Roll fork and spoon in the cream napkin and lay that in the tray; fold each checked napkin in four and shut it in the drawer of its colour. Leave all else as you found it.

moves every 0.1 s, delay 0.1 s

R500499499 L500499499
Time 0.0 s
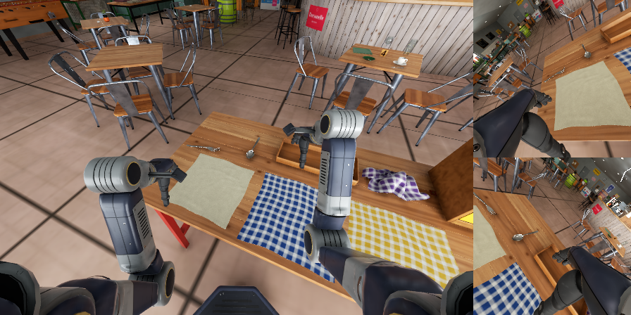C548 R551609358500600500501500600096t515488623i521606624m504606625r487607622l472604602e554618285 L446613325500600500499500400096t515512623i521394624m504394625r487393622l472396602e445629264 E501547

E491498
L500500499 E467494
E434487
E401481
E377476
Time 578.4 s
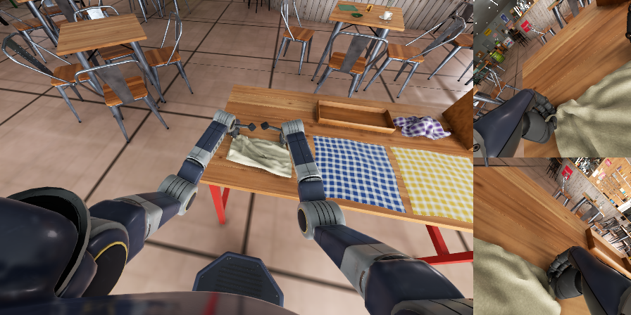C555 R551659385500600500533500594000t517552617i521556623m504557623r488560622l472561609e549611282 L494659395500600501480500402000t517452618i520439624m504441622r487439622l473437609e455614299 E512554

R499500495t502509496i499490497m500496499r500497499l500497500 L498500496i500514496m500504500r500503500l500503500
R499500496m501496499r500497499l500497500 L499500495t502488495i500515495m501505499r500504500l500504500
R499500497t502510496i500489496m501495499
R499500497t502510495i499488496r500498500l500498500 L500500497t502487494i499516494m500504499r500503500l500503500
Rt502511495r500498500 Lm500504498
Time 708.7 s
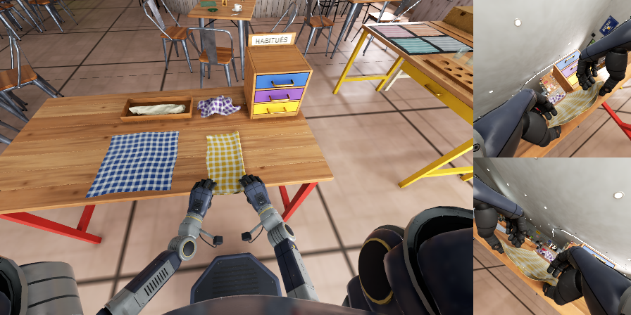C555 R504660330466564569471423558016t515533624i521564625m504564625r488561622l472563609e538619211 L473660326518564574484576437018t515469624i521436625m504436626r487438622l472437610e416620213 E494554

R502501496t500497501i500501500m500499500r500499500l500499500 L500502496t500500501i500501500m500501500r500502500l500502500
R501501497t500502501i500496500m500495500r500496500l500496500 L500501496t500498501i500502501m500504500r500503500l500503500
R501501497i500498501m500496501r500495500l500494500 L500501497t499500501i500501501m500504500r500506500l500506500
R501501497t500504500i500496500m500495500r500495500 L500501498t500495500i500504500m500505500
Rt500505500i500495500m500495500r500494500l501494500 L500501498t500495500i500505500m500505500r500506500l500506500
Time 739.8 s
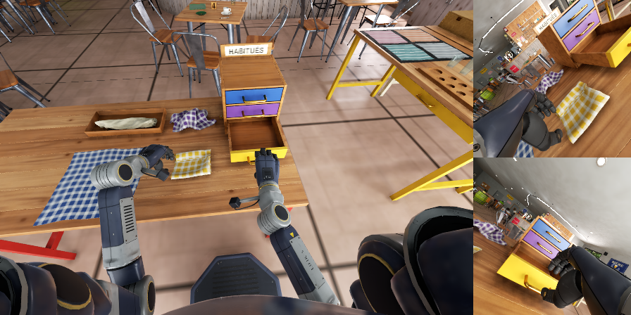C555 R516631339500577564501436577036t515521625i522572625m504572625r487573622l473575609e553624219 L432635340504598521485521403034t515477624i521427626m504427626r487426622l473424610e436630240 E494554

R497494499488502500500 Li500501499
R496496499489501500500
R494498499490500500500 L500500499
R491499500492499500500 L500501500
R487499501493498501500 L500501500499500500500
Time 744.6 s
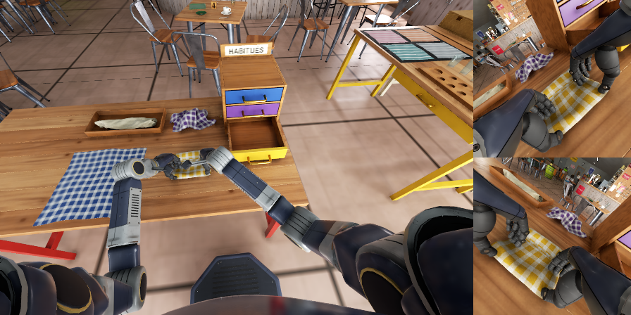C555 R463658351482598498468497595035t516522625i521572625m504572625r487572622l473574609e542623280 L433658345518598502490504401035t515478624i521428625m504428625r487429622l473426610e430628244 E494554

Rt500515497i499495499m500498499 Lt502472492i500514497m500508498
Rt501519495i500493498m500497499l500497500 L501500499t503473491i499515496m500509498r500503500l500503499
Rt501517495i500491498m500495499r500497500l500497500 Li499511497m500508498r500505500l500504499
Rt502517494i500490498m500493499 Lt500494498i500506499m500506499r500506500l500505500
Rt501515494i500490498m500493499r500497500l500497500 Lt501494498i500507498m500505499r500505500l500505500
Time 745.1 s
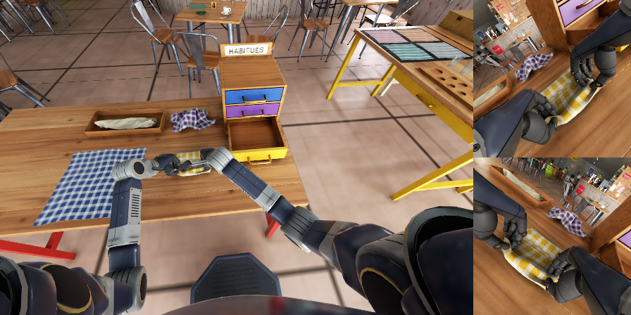C555 R463658351482598498468497595005t517544619i521562623m504566624r487566622l473568609e542623280 L433658345518598502490504401000t517454618i520440623m504437623r487436622l473434609e430628244 E494554

Rt501516493i500490497m500493498r500497500l500497500 Li500508498m500505500r500504500l500504500
Ri500490497m500494499r500496500l500496500 Lt501489496i500510497m500506499r500503500l500504500
Rt501514493i499488496m500494498r500496500l500496500 Lt501486494i500512497m500507499r500503500
Rt501514493m500494499l500497500 Lt501485493i499513496m501507498l500503500
Rt501515493i499487496r500497500l500497500 Lt501483492i499514495m501508497r500503500l500503500
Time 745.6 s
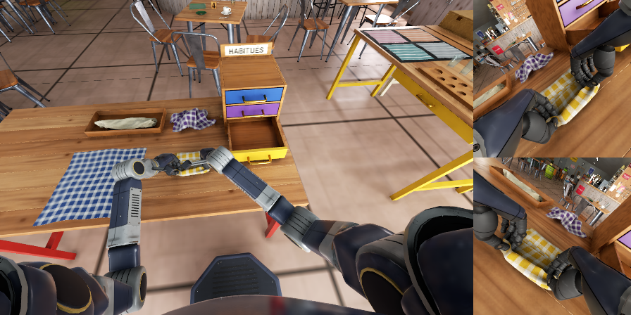C555 R463658351482598498468497595000t517548618i520561624m504561623r487561622l473563609e542623280 L433658345518598502490504401000t517454619i521441624m504440624r487442622l472440609e430628244 E494554

Ri500486496m500494499 Lt501482491i499515494m501508497r500503500l500503500
Rt501515492i500485495r500498500l500498500
Rt501515492i500484494m500493497r500498500l500498500 Lm500508497
Rr500497500l500497500 Lt501482491i499516494r500501500l500501500
Lt501481491m500508497
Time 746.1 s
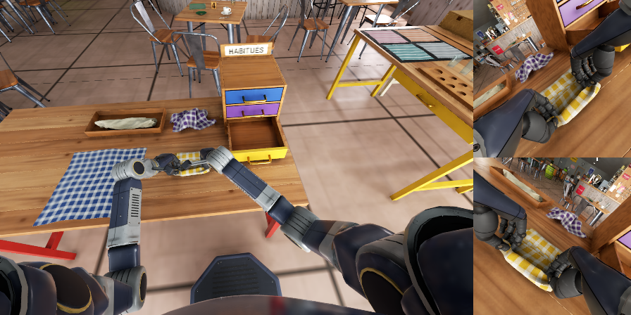C555 R463658351482598498468497595000t517553617i521556623m504557623r487558622l473560609e542623280 L433658345518598502490504401000t517454620i521441624m504441624r487445622l472443609e430628244 E494554

Rm501495499 Lr500501500l500501500
Rt502512494i499488496 Li498517494m500509497r500501500l500501500
Rr500499500l500499500 Lt501480490r500502500l500501500
Rt502513493i498487495m500496498 Li499518493l500501500
Rt502513493i498486495m500496499r500498500l500498500 Lt502479489i500518493m500510496l500502500
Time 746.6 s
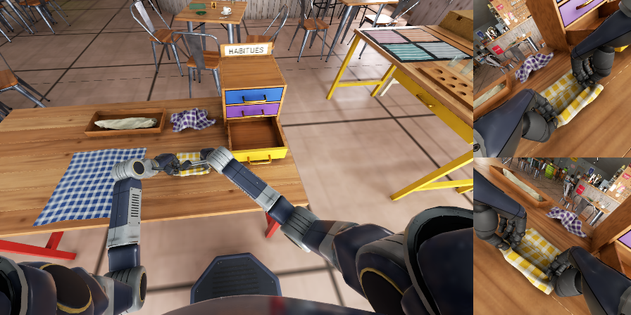C555 R463658351482598498468497595000t517554617i521556624m504554623r487555622l473557609e542623280 L433658345518598502490504401000t517454621i521441625m504442625r487447622l472444609e430628244 E494554

Li500519493r500501500
Ri499486494 Lm501510496
R500497500t502515492i499485494m500496498r500499500l500498500 L500498500t502478489r500501500
R500493500r500499500 L500494500i499519492r500501500l500501500
R501490500m500496498 L500491501t502477488m500510495r500501500
R501489499r500498500 L501489501i498520492r500501500
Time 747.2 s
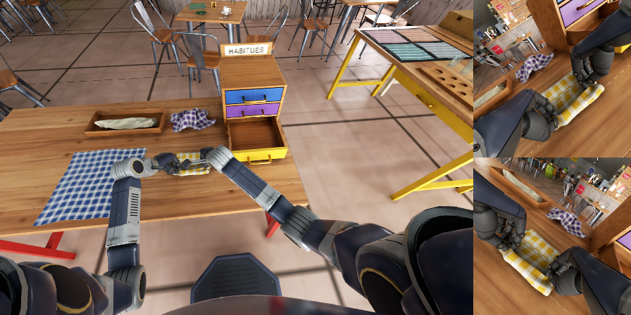C555 R463656351482598498468497595000t515556618i522555624m504552622r488553622l473555609e542623280 L433656346518598502490504401000t519455621i523441626m504443625r487448622l472446609e429628245 E494554

R501489499t503514492i498485494m500497499l500499500 L501488500
R500489499 L501488500
R500491500t500488507i499499501m500500503r500495500l500495500 L500490501t501477488r500501500l501501500
R500493500i498500502l500495500 L500493500m501504499
R501496500t501489506i498499501m500498502 L500496500
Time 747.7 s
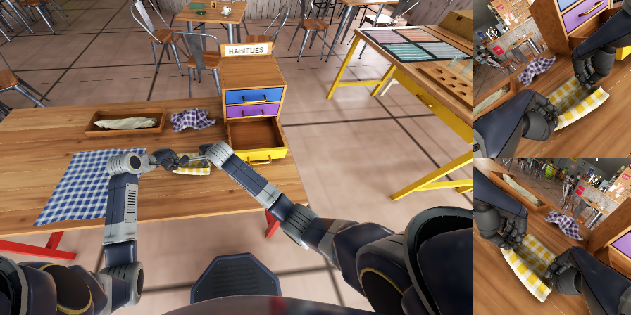C555 R463651351482598498468497595000t514554621i522554626m504551625r487549622l473551610e541622282 L433651346518598502490504401000t518453621i523442626m504449623r487449622l473447609e428627247 E494554

Rt502498501i498495498m501500500r500502499l500502500 Lt501477488l500501500
Rt503509496i499489495m501497498 L501499499i496521492m500505498r500501500
Rt504517490i498484492m501494496r500503500
Rt505521487i498482491m501492496 Li497522491l500501500
Lt502476487m501505498r500501500
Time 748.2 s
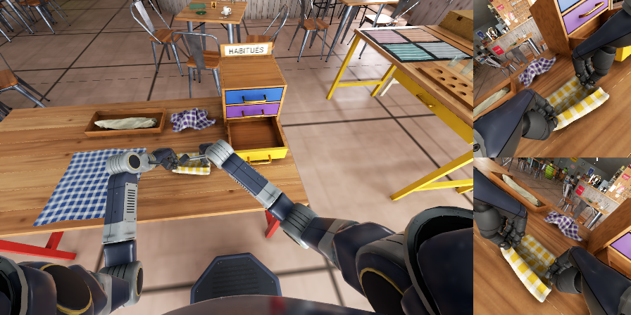C555 R463651352482598498468497595000t513555620i520552625m504550624r487551622l473553610e541622282 L433651346518598502490504401000t517453621i518441626m503450623r487450622l473448609e427627247 E494554

hold
Ri499483492
Lm501505498
Rt505519488
R500498498t504513492i499487494m500496497r500502500l500502500 Lt501482491i503520492m501503499r500498500l500498500
R501497497t502499500i500494498m500499499l500503500 Lt500496498i503512496m501498500r500495500l500495500
R501497495t501479504i500509500m499512501r500508499l500508500 L501500499t498516503i503496499m500486502r500487500l499486501
R501497495t501481505i500507501m500507501r500503500l499506500 Lt496512503i502500499m500493502r500493500l500494500
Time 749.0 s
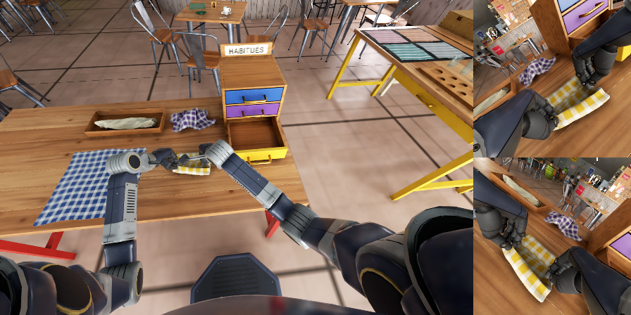C555 R463651351482598498468497595000t514554619i522553625m504551624r487554621l473556610e542622281 L433651346518598502490504401000t518455622i520441626m504447623r487446622l472443609e427627247 E494554

R500496495t501477505i500510501m500512502r500509500l500508500 Lt496520503i501493499m500485502r500489500l500491500
R500496495t501484505i499505501m500504501r500504501l500503500 L500500499t499508501i501496500m500496501r500497500l501497499
R501497495t500487501i499508500m500510500r500510500l500509500 L500501499t500510500i500491500m500490500r500491499l500489500
R501498495t500483500i499515500m500514500r500515500l500513500 Lt501513500i500486500m500487500r500488500l500485500
R501501496t500484500i500515500m500515500r500512500l500512500 L501501499t500512500l500487500
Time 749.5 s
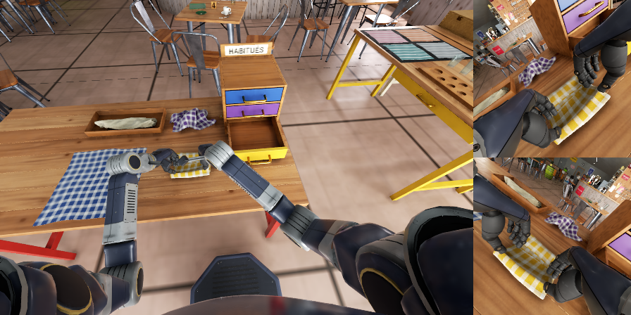C555 R463649349482598498469497595025t515527625i521567626m504567625r487567622l472569610e542623280 L433652346518598502490504401030t515476625i521430625m504430626r487432621l472429610e428627247 E494554

R501503497m500510500r500511500l500511499 L502502498r500490500l500491500
R501506498 L502503498i500498500
R501507498 L501503498
R501508498 L501504499
R500507499 L501505499
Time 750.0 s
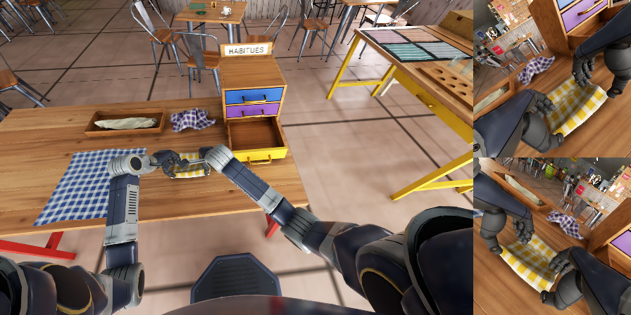C555 R463652348482598497468497595046t515516625i521577626m504577625r487578622l472580609e542623279 L433654346518598502490504401046t515484624i521423625m504423626r487422622l472420610e429628246 E494554

R501508500 L501506499
R501508499 L501507499
R501508499 L501507499
R501508499 L500506499
R501506499 L500505499
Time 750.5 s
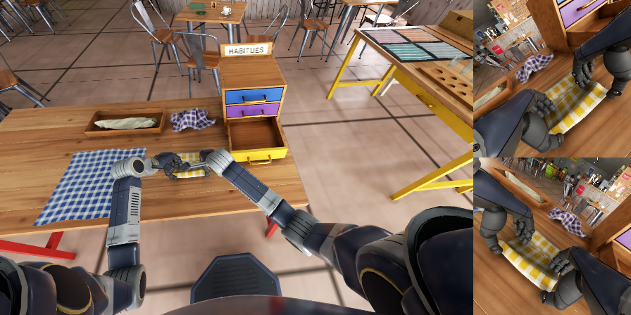C555 R463657348482598497468497595046t515516625i521577626m504577625r487578622l472580609e543624277 L433657346518598502490504401046t515484624i521423625m504423626r487422622l472420610e430628245 E494554

R500504499 L501504499
R500503499 L501502499
hold
hold
R501502500m500501500 L501502499
R501503500t500503499i500499499r500497500l500496500 L500503499t500497500i500503500m500503500r500503500l500503500
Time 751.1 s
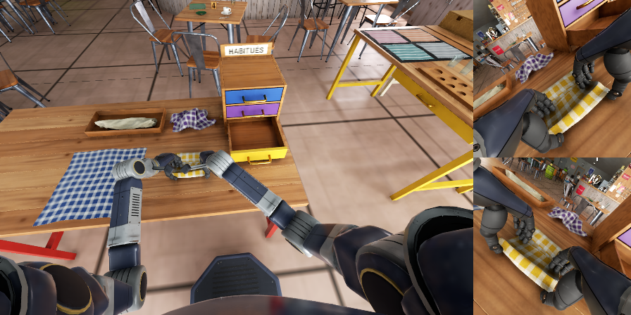C555 R463658348482598498468496595046t515516625i521577626m504577625r487578622l472580609e543624277 L433658346518598502490504401046t515484624i521423625m504423625r487422622l472420610e430628245 E494554

R501503499t500508499i500496499m500499500r500494500l500494500 L500504499t501492499m500502500r500506500l500507500
Rt501513498i500494499m500498500 Lt501485497i500506499m500503499
Rt501518497i500491499m500496500 L501503498t501483497i500508499m500505500r500505500
Rt502519495i500490498m500494499r500498500l500498500 Lt501485497i500508499m500506500l500503500
R502502498t501517495i500490498m500493499r500497500l500497500 L500503497t501486496i499509498m500507499r500503500l500503500
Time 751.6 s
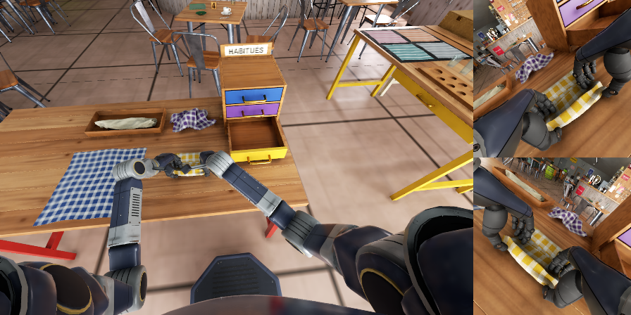C555 R463659348482598498468496595025t516532622i521569624m505575624r487572622l472574609e543624277 L433659346517598503490505401025t516468622i521431625m504426624r487429622l472427610e430628245 E494554

R502502497t501512496i500492498m500492499r500496500l500496500 L500503496t501488496i499508498m500508499r500504500l501504500
R502501497t500507498r500496500l500495500 L501503496t500492498r500505500l501504500
R501501497t500505499i500495499m500494500r500496500l500495500 L500502496t500494499i500505500m500506500l500504500
R501502497t500505499i499495500m500495500r500496500 L500502495t500494499i500505500m500506500r500504500l500504500
R502502496t500505499i499494500m500495500r500496500l500497500 L500503495t500493498i500507499m500506500r500504500l500504500
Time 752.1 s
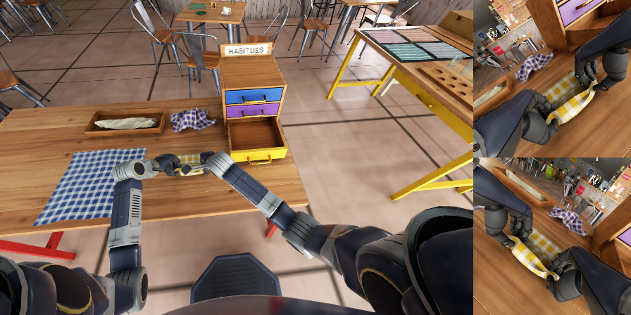C555 R463659347482598498468496595003t517545618i521561623m505566623r487566622l472568609e543624276 L433659345517598503490505401005t517456619i520439624m504433624r487434621l472432610e431629244 E494554

R502502496t500507498i499493499m500495500r500496500l500497500 L500503495t500492497i500508498m500507499r500504500l500504500
R502502496t500508497i500492498m500495499r500496500l500496500 L500503495t500491497m500507499r500504500l500504500
R502502496t500509496i500491497m499494499r500496500l500496500 L500503495t500491496i500509497r500503500
R502502496 L499504495t500490496m500507499r500503500l500502500
R502502496t501510496 L499504495i499510497m500507498l500502500
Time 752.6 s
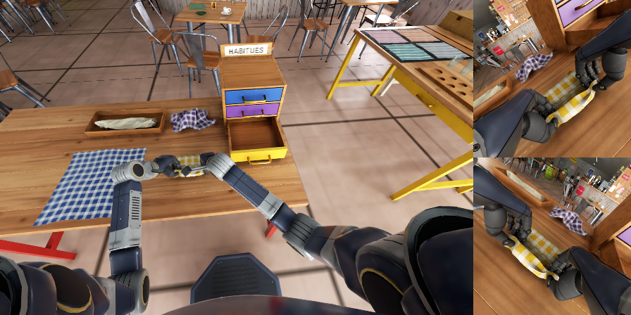C555 R463659346482598498468496595001t517546619i521560624m504563624r487560622l472562609e543625275 L433659344518598503490505401002t517455620i521440624m504436624r487439622l472438610e432629243 E494554

R503503496i500490497m500495499r500499500l500499500 L499504495t500490496r500502500
Rr500499500l500499500 Lm500507498
Rt500510496i500489497m500494499l500498500 Lt500489495m500508498r500502500l500501500
Rt500511495m500494498r500499500 Li500511496
Rr500499500
Rt500512495i499488496m500494498r500498500l500499500 L499504497
R502503498
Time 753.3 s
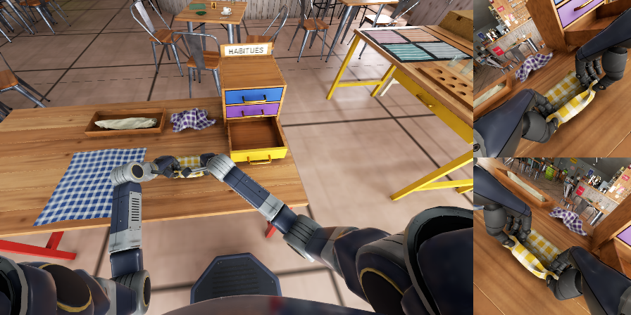C555 R463659345482598498468496595000t517546620i521560625m504562624r487558622l473559609e543625275 L433658343518598503490505401001t517455620i521440624m504437625r487442622l472440610e433629242 E494554

hold
Rm500493498l500499500 Lt500488495l500501500
hold
Rt500513495r500499500
Ri499487496 Lr500501500
Rt500513494l500499500 Lm500508498
Rm500492497r500499500
Rt501514493i500486495
R502501499 L499502498i499512496
R502498500 L499499499
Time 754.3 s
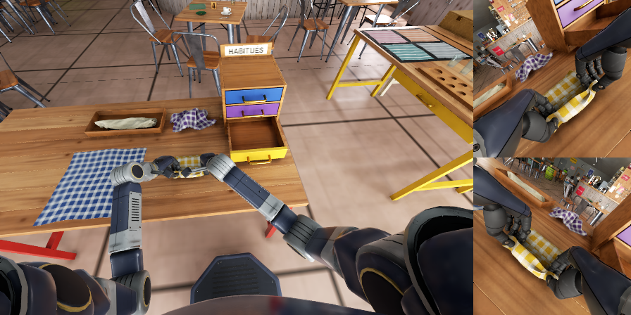C555 R463658345482598498468496595000t518546621i521560625m504561625r487555622l473557609e543625275 L433658343518598503490505401001t518454620i521440624m504437625r487443622l472441610e433629242 E494554

R502494501l500499500 L498495500m500508497r500501500
R501490502 L499491501499500500500t500487494l500501500
R500488502 L499489501i500512496m500506498r500501500
R501488501r500499500 L500488501
R501490500 L500490501
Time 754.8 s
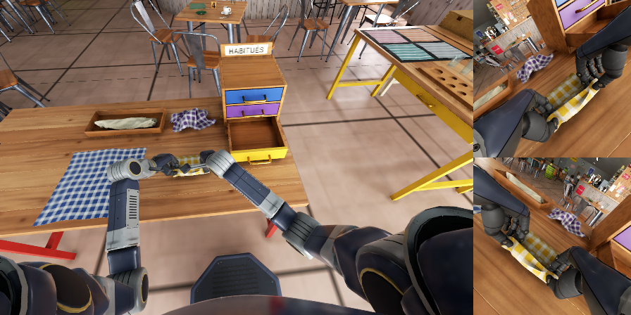C555 R464654346482598498468497595000t518546621i522560625m504560625r487555622l473556609e543624276 L433654343518598501490503401000t518455621i521440625m504441625r487444622l472442610e431628244 E494554

R501493500 L500493501t500486494i499513496m500506498r500501500l500501500
L500496500
R501498500
Lt500485493i499514495m501506497r500501500l501501500
Lt500484493
Lr500501500l500501500
